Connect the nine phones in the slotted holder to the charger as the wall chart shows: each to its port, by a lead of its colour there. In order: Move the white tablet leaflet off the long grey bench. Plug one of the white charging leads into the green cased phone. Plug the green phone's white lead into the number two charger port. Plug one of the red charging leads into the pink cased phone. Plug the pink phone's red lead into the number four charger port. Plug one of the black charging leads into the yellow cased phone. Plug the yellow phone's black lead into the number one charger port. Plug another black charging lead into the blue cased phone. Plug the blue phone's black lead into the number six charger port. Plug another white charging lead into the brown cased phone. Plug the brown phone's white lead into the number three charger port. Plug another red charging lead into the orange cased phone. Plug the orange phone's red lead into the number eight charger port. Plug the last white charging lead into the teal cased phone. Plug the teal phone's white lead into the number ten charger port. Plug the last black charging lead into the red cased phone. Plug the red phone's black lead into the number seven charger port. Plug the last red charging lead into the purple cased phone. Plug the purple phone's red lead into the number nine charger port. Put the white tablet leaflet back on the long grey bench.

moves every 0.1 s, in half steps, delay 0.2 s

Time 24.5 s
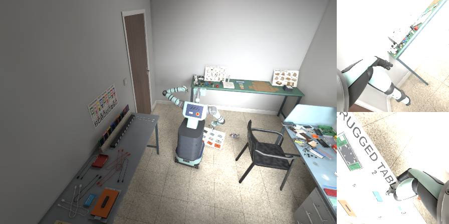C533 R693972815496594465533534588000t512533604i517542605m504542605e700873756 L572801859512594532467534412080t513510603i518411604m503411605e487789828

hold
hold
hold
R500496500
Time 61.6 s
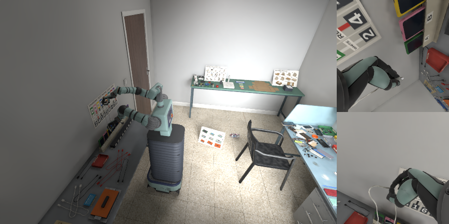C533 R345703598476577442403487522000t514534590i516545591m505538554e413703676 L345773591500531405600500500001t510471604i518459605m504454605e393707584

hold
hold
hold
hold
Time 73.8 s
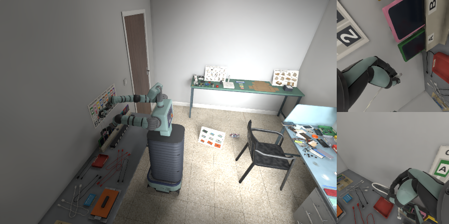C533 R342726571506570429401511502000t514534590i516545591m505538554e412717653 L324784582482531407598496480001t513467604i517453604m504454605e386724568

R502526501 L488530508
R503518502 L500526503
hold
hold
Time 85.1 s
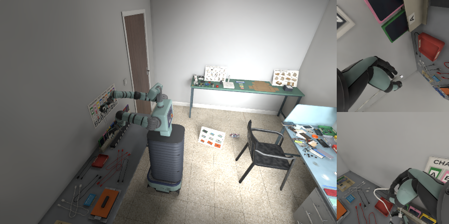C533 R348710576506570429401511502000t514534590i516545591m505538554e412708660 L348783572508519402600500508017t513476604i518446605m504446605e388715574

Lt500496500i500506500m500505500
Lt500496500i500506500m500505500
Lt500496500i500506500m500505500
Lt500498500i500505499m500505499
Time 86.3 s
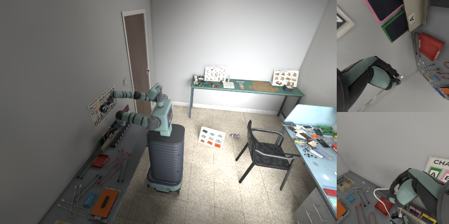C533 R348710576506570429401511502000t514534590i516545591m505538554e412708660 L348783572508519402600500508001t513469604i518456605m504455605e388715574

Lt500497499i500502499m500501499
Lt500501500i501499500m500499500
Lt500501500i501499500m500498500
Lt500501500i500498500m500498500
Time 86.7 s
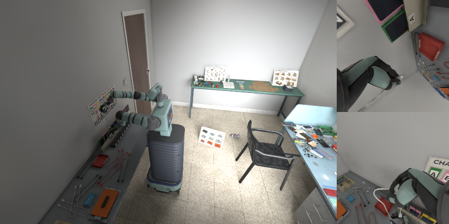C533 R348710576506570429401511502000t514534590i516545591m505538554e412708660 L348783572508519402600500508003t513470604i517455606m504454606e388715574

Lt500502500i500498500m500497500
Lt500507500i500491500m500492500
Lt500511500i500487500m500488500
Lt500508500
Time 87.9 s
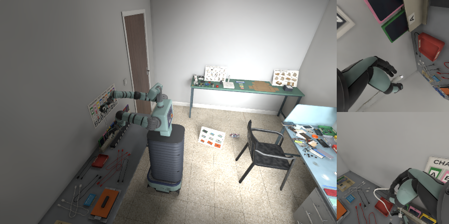C533 R348710576506570429401511502000t514534590i516545591m505538554e412708660 L348783572508519402600500508029t512481604i518440606m504440606e388715574

hold
L503498500t500496500i500504499m499504499
L504498498t501495499i500505499m500502499
Lt500498500i500503500m500503500
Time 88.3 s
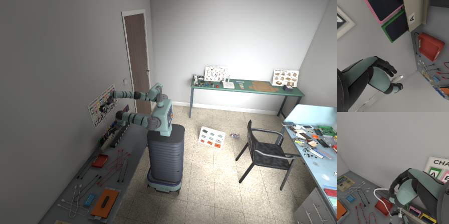C533 R348710576506570429401511502000t514534590i516545591m505538554e412708660 L348783572508519402600500508028t512481604i518440606m504440606e388715574

Lt500496500i500504500m500505500
Li500504500
Lt500496500i500505500m500505500
Lt500496500i500505500m500505500
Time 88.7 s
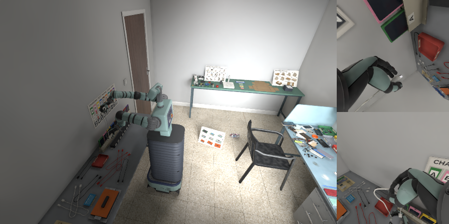C533 R348710576506570429401511502000t514534590i516545591m505538554e412708660 L349783572508519402600500508019t513477604i518446605m504445605e388715574

Li500505500m500505500
Lt500496500i500505500m500505500
Lt500496500i500505500m500505500
Lt500496500i500505500m500505500
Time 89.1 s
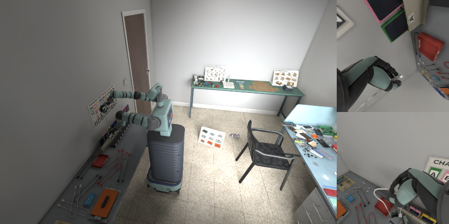C533 R348710576506570429401511502000t514534590i516545591m505538554e412708660 L349783572508519402600500508008t513473604i518452605m504451605e388715574

Lt500499499m500501499
Lt501491497i499506497m500502498
Lt501484494i499509495m500504497
Lt502481492i499510494m500505497
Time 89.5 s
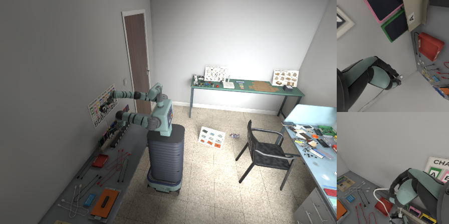C533 R348710576506570429401511502000t514534590i516545591m505538554e412708660 L349783572508519402600500508004t513472605i518455606m503454605e388715574

Lt502482493
Li499511495m501506497
R503502500 L493496505500502500500m501506498
R498512496 L474496513502508501500
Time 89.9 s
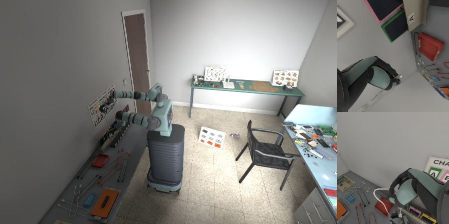C533 R348710576506570429401511502000t514534590i516545591m505538554e412708660 L349783572508519402600500508001t513469604i518455605m503454605e388715574

R491526493 L453496524503516500500
R484542488 L427496534506524499500
R480552484 L410498539507528498500
R478554483 L406498541507532498500
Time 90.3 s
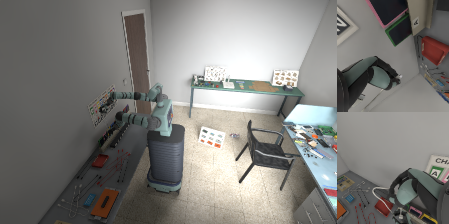C533 R346714575506570429401511502000t514534590i516545591m505538554e412712658 L340783576500521402600500500001t513469604i517455605m504455605e386720572

R482550484 L416502538506530499500
R490544490 L439512528504522501500
R495536496 L465522518503516502500
R500528500 L487530510
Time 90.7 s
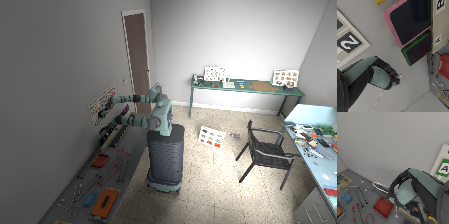C533 R341727571506570429401511502000t514534590i516545591m505538554e412717653 L320785584482526405598498481001t513469604i517455605m504455605e386729572

R503520502 L499526504
R506508502 L503512502
hold
hold
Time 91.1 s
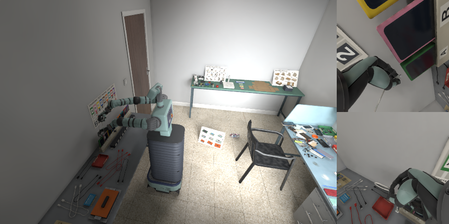C533 R340733570506570429401511502000t514534590i516545591m505538554e411721653 L317791586477526406597499476001t513469604i517455605m504455605e387734574

hold
hold
hold
L502500497498500503500t502480492i499514494m500507496
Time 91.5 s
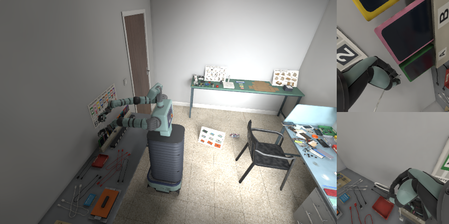C533 R340733570506570429401511502000t514534590i516545591m505538554e411721653 L317791586477526406597499476001t513469604i517455605m504455605e387734574

L503504492497500508500t503472486i499519490m500510494
L504502495t504471485i500521489
Li501522489m501510495
L504500501
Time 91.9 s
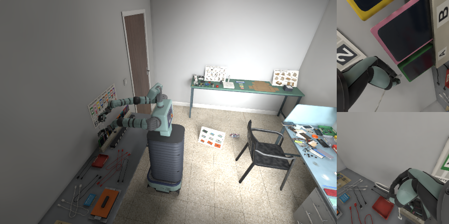C533 R340733570506570429401511502000t514534590i516545591m505538554e411721653 L316792585476524406597502476000t513468604i516455605m503456604e387736574

L504504501
L503504500500500503500t503471484i498520489
L503506500502500507500
L503508500502500507500
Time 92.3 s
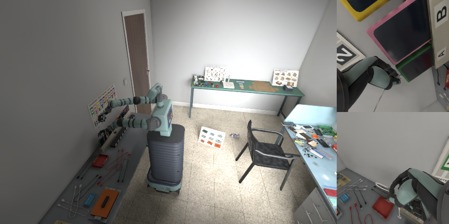C533 R340733570506570429401511502000t514534590i516545591m505538554e411721653 L316793585476524406597503476000t513469604i518456605m504455605e387737574

L503508500501500506500
Lm500512493
L504504501
hold
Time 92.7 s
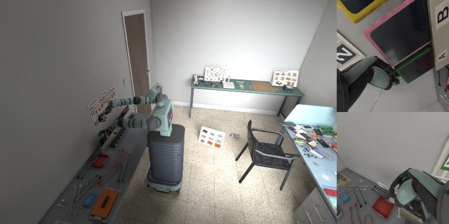C533 R341733570506570429401511502000t514534590i516545591m505538554e411721653 L316794585475524406597508476000t510468603i518456605m504453606e387738575

Lt508472485i498519490m499515492
hold
L506502499502500501500
L508504499503500505500
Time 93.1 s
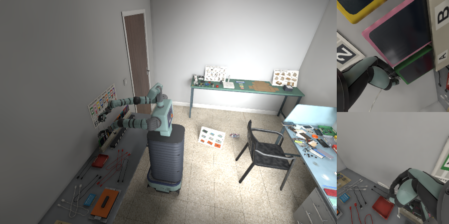C533 R340733570506570429401511502000t514534590i516545591m505538554e411721653 L316794585475523406597508476000t510468603i518456605m504453606e387738575

L507506498502500504500
L506510499
L506514499
L504514498
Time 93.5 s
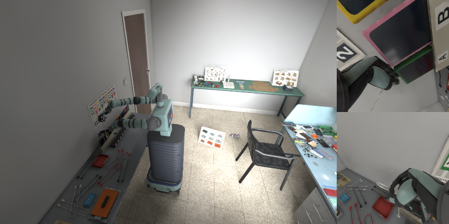C533 R341733570506570429401511502000t514534590i516545591m505538554e411721653 L317794585474523406596511476000t510468603i517456605m503454606e387739574

hold
L504510498t508471484i499520489m501513492
R500498500
hold
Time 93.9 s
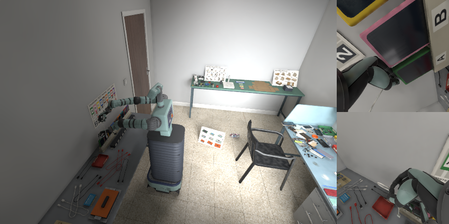C533 R341733570506570429401510502000t514534590i516545591m505538554e411721653 L317795585474523406596511476000t511468603i517456605m503454606e387740575

L504508498t507478489i499516492m502510495
L502502501t502492498i500505498m501503499
L502496504t500501500i500499500m500499500
L503496502m500499500
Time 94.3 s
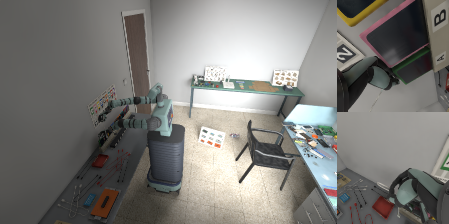C533 R341733570506570429401511502000t514534590i516545591m505538554e411721653 L317795585474523406596511476001t511468604i518456605m502454605e387740575

L505494504t500501500i500498500m500498500
L508488516t500502500i500498500m500498500e505498517
L512480527t500505500i499493500m500494500e507494523
L519472531t501511500i500488500m500489500
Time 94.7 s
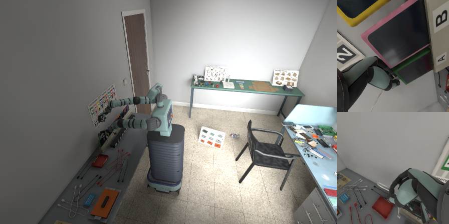C533 R340733570506570429401511502000t514534590i516545591m505538554e411720653 L317795586474524406597510476006t511471604i517453606m502452606e388739576

L527468527502500497500t502509501m501490500
L539454521507498491500
L554442515511496486500t501502500
L570430505512496484500
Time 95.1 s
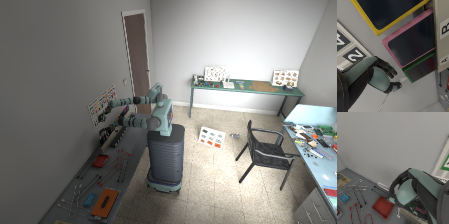C533 R340733570506570429401511502000t514534590i516545591m505538554e411720653 L321789592474526407597509476026t512480604i517442605m503441606e387731576

L577426493513496487500e501408463
L573436476509496492500
L563450466507498495500
L548466469505498497500
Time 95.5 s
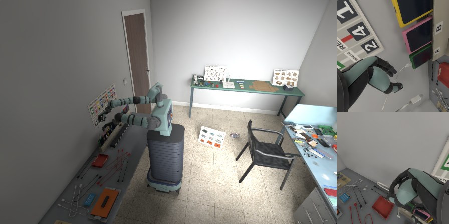C533 R340733570506570429401511502000t514534590i516545591m505538554e411720653 L336775591478537410597501477028t512481604i517441605m503440606e387712567

L530478478
L516486490
L507494498500496500500
L503496502
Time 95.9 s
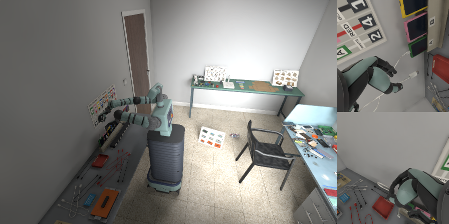C533 R340733570506570429401511502000t514534590i516545591m505538554e411720653 L345769585479541411597500477028t512481604i517441605m503440606e389704562

L503496502
L504496501500500500500
hold
L500504497
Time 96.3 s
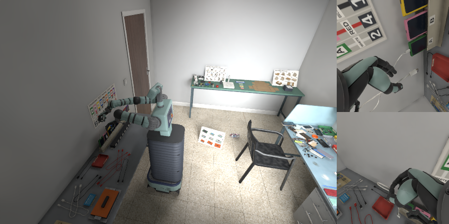C533 R340733570506570429401511502000t514534590i516545591m505538554e411720653 L345769585480541411598500479028t512481604i517441605m503440606e389704562

L495516493
L489530488501500498500
L485540483503502500500
L483540479503502500500
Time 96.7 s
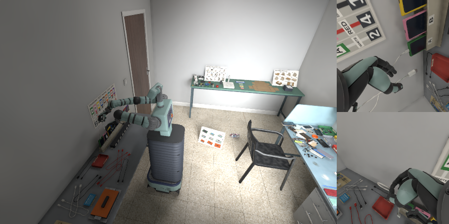C533 R340733570506570429401511502000t514534590i516545591m505538554e411720653 L344772584480541411598500479028t512481604i517441605m503440606e388707561

L484534475
L488524473
L491516475
L495510483
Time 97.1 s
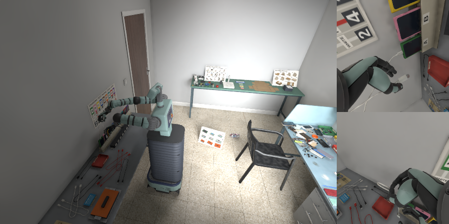C533 R340733570506570429401511502000t514534590i516545591m505538554e411720653 L340781579480542412598500478028t512481604i517441605m503440606e386713557

hold
hold
hold
hold
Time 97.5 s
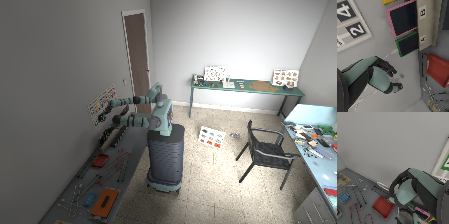C533 R340733570506570429401511502000t514534590i516545591m505538554e411720653 L338783576480542412598500478028t512481604i517441605m503440606e386715555

L506494502t500497500i500503500m500504500
L508492503t501496499i500503499m500502499
Lt501488497i500508498m500505498
Lt500497500i500504500m500505500
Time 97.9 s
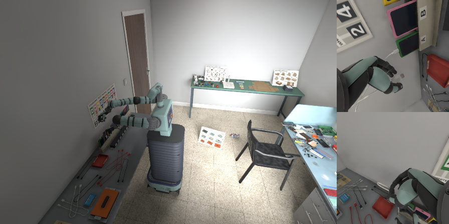C533 R340733570506570429401511502000t514534590i516545591m505538554e411720653 L339782576480542412598500478024t513479604i517443605m503442605e386714555

hold
Lt500501502i500502501m500504501
Lt500499501i500504500m500505500
Lt500497500i500505500m500506500
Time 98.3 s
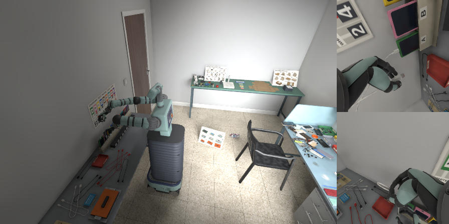C533 R340733570506570429401511502000t514534590i516545591m505538554e411720653 L339782576480542412598500478015t513475604i517447605m503447606e386714555

Lt500495500i500505500m500506500
Lt500495500i500505500m500506500
Lt500496500i500505500m500506500
Lt500497499i500503499m500502499
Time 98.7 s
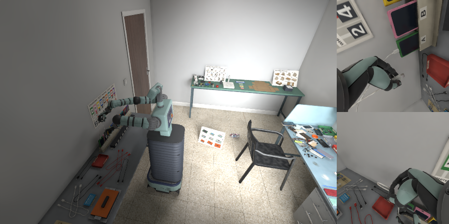C533 R340733570506570429401511502000t514534590i516545591m505538554e411720653 L339782576480542412598500478006t513472605i517453606m503454606e386714555

Lt501487495i500507496m501504497
Lt502478491i499512494m501506496
Lt503476489i499514493m501508495
Lt502477490
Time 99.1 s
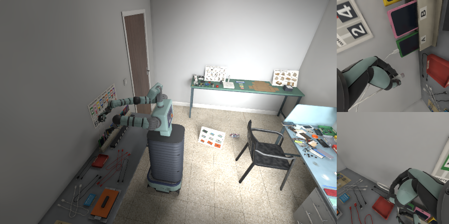C533 R340733570506570429401511502000t514534590i516545591m505538554e411720653 L339782576480542412598500478003t513470604i517454605m504455606e386714555

Li500515493
R506500515 L506500515
R507506533 L508504535
R509516563 L513508561498502499500
